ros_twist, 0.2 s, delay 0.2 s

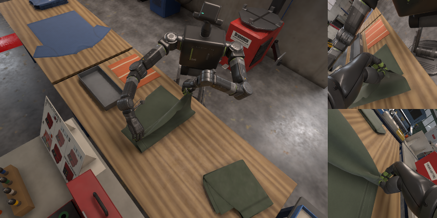R 698 -312 77, 14 -1 -99, 67 74 9, 0, tips 15 45 121, 17 62 126, 3 59 125, -12 54 122, -28 56 109. L 387 -46 188, 5 7 -100, 56 82 9, 0, tips 13 -48 121, 25 -55 125, 3 -59 126, -13 -52 122, -28 -52 110. Base. Camera 1209 -140 1095, -59 -4 -81, -16 99 6

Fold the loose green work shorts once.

right_twist: {linear: {x: -0.001, y: 0.003, z: 0.001}, angular: {x: 0.00, y: 0.00, z: 0.00}}
right_gripper: {position: 0.000}
right_thumb: {thumb_x: 0.000, thumb_y: 0.000, thumb_z: 0.000}
right_index: {index_x: 0.000, index_y: 0.000, index_z: 0.000}
right_middle: {middle_x: 0.000, middle_y: 0.000, middle_z: 0.000}
right_ring: {ring_x: 0.000, ring_y: 0.000, ring_z: 0.000}
right_little: {little_x: 0.000, little_y: 0.000, little_z: 0.000}
left_twist: {linear: {x: 0.000, y: 0.003, z: 0.000}, angular: {x: 0.00, y: 0.00, z: 0.00}}
left_gripper: {position: 0.000}
left_thumb: {thumb_x: 0.000, thumb_y: 0.000, thumb_z: 0.000}
left_index: {index_x: 0.000, index_y: 0.000, index_z: 0.000}
left_middle: {middle_x: 0.000, middle_y: 0.000, middle_z: 0.000}
left_ring: {ring_x: 0.000, ring_y: 0.000, ring_z: 0.000}
left_little: {little_x: 0.000, little_y: 0.000, little_z: 0.000}
cmd_vel: {linear: {x: -0.091, y: -0.108}, angular: {z: 0.00}}
